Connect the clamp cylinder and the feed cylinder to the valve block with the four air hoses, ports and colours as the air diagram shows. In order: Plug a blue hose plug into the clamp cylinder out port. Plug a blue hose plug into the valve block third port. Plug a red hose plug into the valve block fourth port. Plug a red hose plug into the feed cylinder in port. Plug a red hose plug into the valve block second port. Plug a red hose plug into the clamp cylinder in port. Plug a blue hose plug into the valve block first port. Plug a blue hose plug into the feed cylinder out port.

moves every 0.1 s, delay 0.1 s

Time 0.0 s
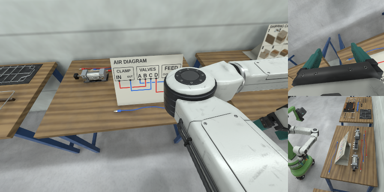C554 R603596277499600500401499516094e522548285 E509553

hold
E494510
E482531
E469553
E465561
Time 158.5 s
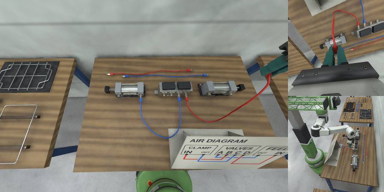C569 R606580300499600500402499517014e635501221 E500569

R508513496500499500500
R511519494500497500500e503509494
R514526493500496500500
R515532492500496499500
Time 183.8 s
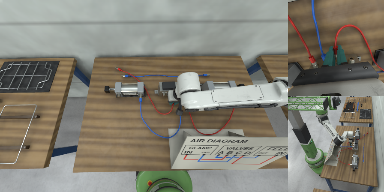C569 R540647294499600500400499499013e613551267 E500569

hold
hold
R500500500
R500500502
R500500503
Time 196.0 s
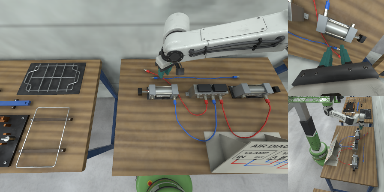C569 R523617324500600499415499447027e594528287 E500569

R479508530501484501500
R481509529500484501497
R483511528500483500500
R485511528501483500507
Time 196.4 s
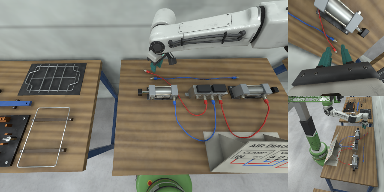C569 R514622337500600499430499428032e581533293 E500569

R487513526501485500500
R488520524501488500500
R489526521501491500500e473517505
R493527516501494500500
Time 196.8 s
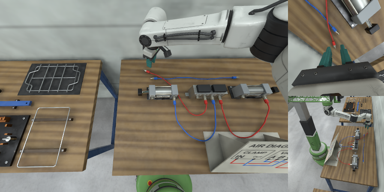C569 R508628348500600499447499415029e569539296 E500569

R496521512501497500500
R498515508501498500500
R499510504
R499505501500499500500
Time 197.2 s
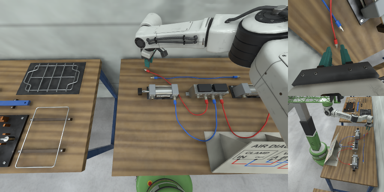C569 R506635354500600499453500412029e562543297 E500569

R500501500
hold
hold
hold
hold
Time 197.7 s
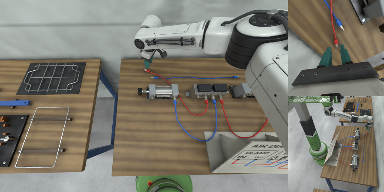C569 R506637354500600499454499411029e561544297 E500569

hold
R499499500
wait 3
R500502500
R500504500
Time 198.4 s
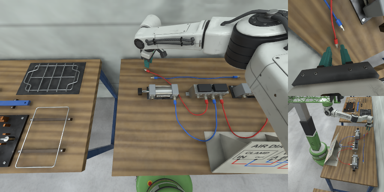C569 R506637354500600499454500411029e561544297 E500569

R500508500
R500512500500501500500
R500517500e493509498
R500521499
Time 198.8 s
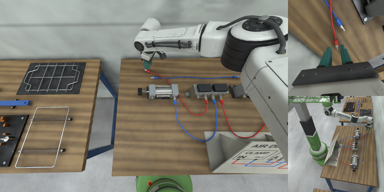C569 R506641354500600499453499412029e559547296 E500569

R500522500
R500521500500501500500
R499517501
R499513500
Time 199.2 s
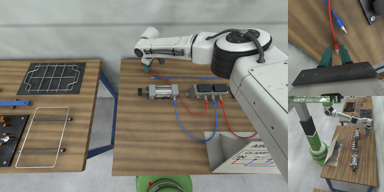C569 R506650354500600499452499412029e555553295 E500569

R499509500
R500506500
hold
R500500500
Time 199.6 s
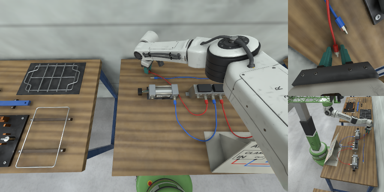C569 R505654355500600499452499412029e553556294 E500569

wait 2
R500500500
R500502500
R500504500
R500504499
R500502499
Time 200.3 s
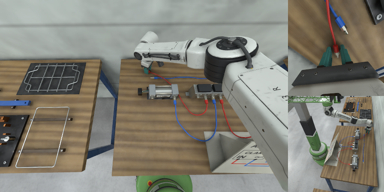C569 R505655355500600499452499412029e552557294 E500569

R501502499
hold
R501501500
R500501500
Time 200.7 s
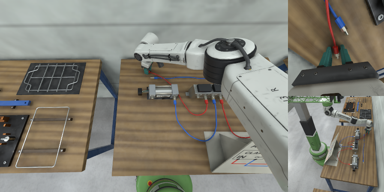C569 R506656354500600499452499412029e552557294 E500569

Re500497501
hold
hold
hold
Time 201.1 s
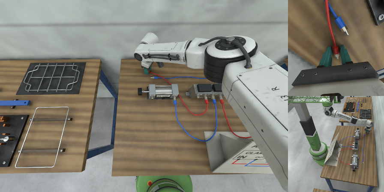C569 R506656354500600499452499412029e552556294 E500569

R500499500501500500470
hold
hold
hold
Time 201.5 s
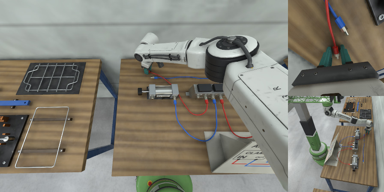C569 R506656354500600500452500412029e553556294 E500569

hold
hold
hold
hold
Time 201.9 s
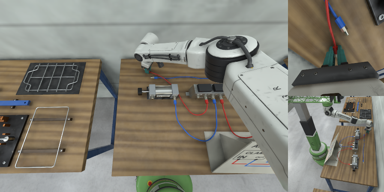C569 R506656354500600500452500412014e553556294 E500569

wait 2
R501497500
R501492499
R502484498
R503478496
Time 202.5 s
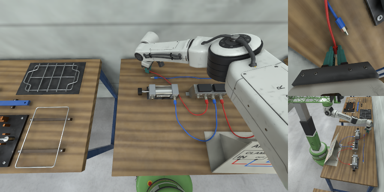C569 R506654354500600500452500412013e554555295 E500569

R506469495
R507462493499501500500e523473503
R508460492499502500500
R509461489499504500500
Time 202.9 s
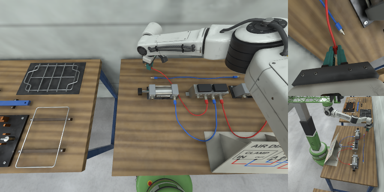C569 R508641352500600500451500413013e562548296 E500569

R511463487499506500500e527474498
R512462485500508500500
R512463483500509500500
R513464482499510500500e525474494
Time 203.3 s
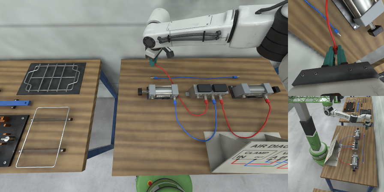C569 R513625346500600501443500418013e574537295 E500569

R513465482499509500500
R512465482499509500500
R512466480499509500500
R513466479499508500500e522474489
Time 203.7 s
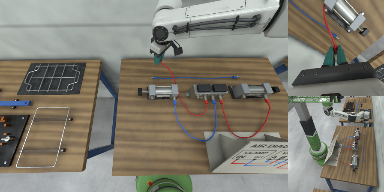C569 R518611339500600500433500426013e584527292 E500569

R514468478500508500500
R513469478500509500500
R513470476499509500500
R513470475499509500500e519476484
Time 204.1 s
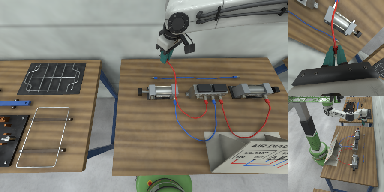C569 R523597329500600501424500435013e594517287 E500569

R513472473499510500500
R512475470499511500500
R510477468499513500500
R507482467500514500500e515481483
